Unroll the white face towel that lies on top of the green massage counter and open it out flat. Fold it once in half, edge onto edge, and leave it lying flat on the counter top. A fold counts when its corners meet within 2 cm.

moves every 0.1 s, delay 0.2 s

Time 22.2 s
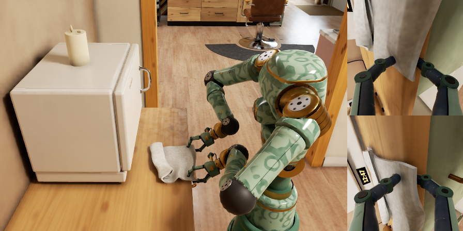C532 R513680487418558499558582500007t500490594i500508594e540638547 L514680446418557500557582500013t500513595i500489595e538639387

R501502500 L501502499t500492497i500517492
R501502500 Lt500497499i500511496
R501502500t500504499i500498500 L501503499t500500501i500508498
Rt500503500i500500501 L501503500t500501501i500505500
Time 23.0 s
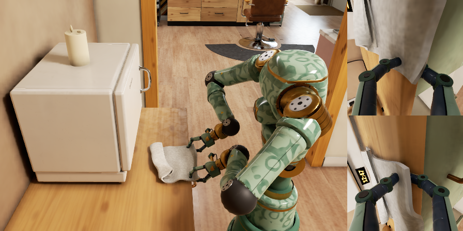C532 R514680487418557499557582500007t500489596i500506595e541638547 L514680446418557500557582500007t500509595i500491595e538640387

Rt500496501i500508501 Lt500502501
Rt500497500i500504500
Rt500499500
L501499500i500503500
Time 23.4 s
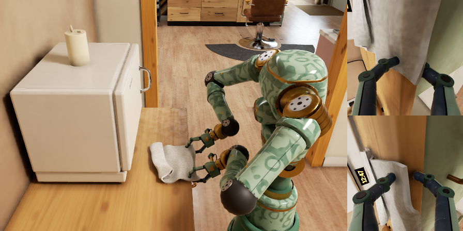C532 R513681487418558499558582500020t500484597i500515597e541638547 L514680446418557500557582500011t500511596i500489596e538640387

Rt500501500
hold
Rt500502500
hold
R501499500t500506499i500495500 Lt500499500i500505499
L501499500t500493497i500514494
R502499500t500506499i500495500 L501497500t500486493i500523487
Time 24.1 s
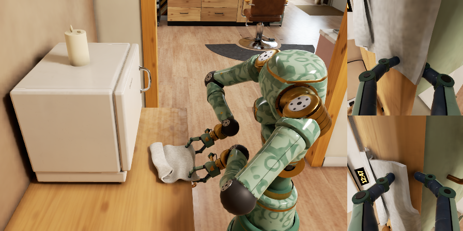C532 R513681487418558499558582500021t500483597i500515597e541638547 L514680446418557500557582500011t500511596i500489597e538640387

R502498500t500506500i500495500 L502496500t500482490i500529481
R502498500i500495500 L502497500
R502498500t500506499i500495500 L502498499
R502498500t500508499i500500499 L502498499i500524484
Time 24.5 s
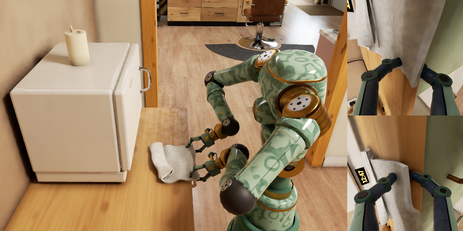C532 R514680487418558499558582500013t500486597i500510597e541638547 L514679446418557500557582500002t500506594i500494595e538640387

R501497499t500508499i500501500 L502498500
R501496499t500507499i500502500 L501498500
R502496500t500508499
R502496500t500508499 L502499500i500524483
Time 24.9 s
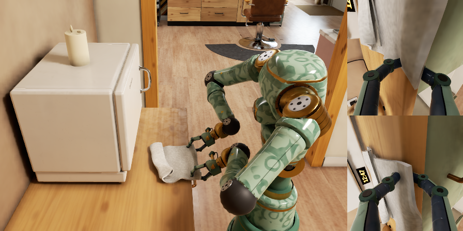C532 R514679487418558499558582500007t500490598i500508597e541638547 L515678446418557500557582500000t500505594i500496595e538639386

Rt500507499
Rt500507499
Rt500509495i500487495
Rt500516489i500476487
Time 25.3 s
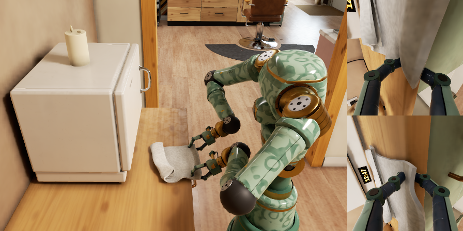C532 R514678487418558499558582500003t500496598i500510597e541638547 L515678446418557500557582500000t500504593i500496595e538639387

Rt500521484i500469479
hold
R501500500501500501500
Ri500473481
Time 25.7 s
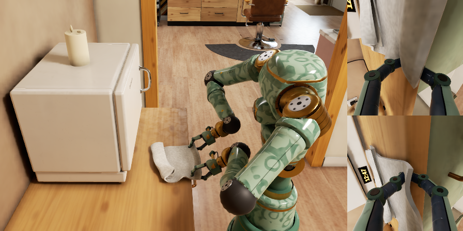C532 R514678487418558499558582500000t500498597i500507596e541638547 L515678446418557500557582500000t500504593i500496595e538639387

R501499500500500500500 L501500500
hold
hold
R488479500500500489500 L488481500500500489500
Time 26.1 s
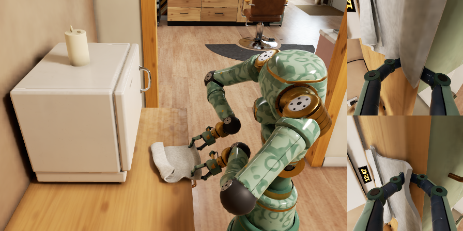C532 R514678487418557500557582501000t500498597i500506596e540638547 L515678446418557500557582500000t500504593i500496595e538640387

R477458500500501479500 L476461500499500479500
R475449500500500478500 L475452500500500478500t500487493e482458494
R478448500500500480500i500474481 L480451500500500480500e484459497
R480447499499500483500 L483450501500500482500e487463500
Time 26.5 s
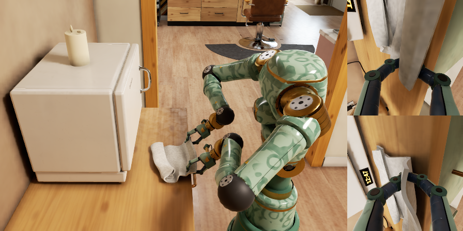C532 R509670487428569500569572500000t500498597i500506596e537630549 L509670446428569499569572500000t500504593i500496595e535633385

R481447499499500485500 L484449500500500484500i500524482e490467501
R484448500500500486500 L485448500500500486500t500487492e491468504
R489447499500501487500 L484448500500501488500i500525481
R498444497498506487500 L482445500499507490500
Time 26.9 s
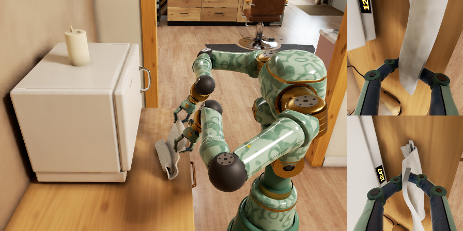C532 R499647487448585500585552500000t500499596i500505596e531613549 L501649446449586500586551500000t500504593i500496596e529616384

R506442494497513488500 L480443500498514491500
R513445492497522490500e494452481 L479445500496523493500
R516452491498530492500e501443482 L479452501496530496500
R517468496498533497500e508451488 L480468506497532500500
